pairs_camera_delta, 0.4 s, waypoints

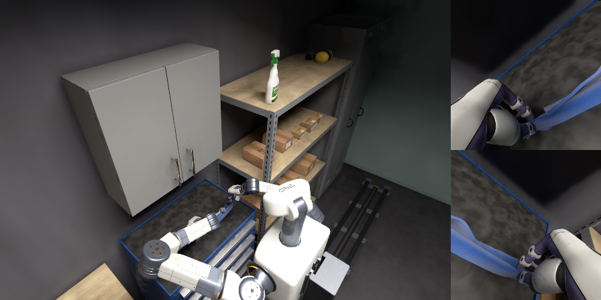R 46 301 1493, -4 78 62, -75 -44 50, 0, tips 13 40 125, 21 53 126, 4 54 126, -12 47 122, -28 49 109. L -140 423 1330, -3 78 63, 75 43 -50, 1, tips 14 -38 125, 20 -54 126, 4 -53 126, -12 -47 122, -27 -49 109. Base. Camera 1252, -2 -81 -59

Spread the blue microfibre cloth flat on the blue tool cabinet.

R: position x=+1 y=-50 z=-56 rotation rx=+2.6 ry=-1.8 rz=+2.4 thumb thumb_x=+7 thumb_y=+38 thumb_z=-20 index index_x=-3 index_y=-21 index_z=-10 middle middle_x=+1 middle_y=-13 middle_z=-6 ring ring_x=+0 ring_y=+0 ring_z=+0 little little_x=+0 little_y=+0 little_z=+1 | L: position x=+3 y=-49 z=-57 rotation rx=+2.7 ry=-1.9 rz=+2.6 grip=-1 thumb thumb_x=+6 thumb_y=-39 thumb_z=-20 index index_x=+0 index_y=+22 index_z=-10 middle middle_x=+1 middle_y=+12 middle_z=-6 ring ring_x=+0 ring_y=+0 ring_z=+0 little little_x=+0 little_y=+0 little_z=+0 | base forward=+0 left=+0 turn_left=+0.0
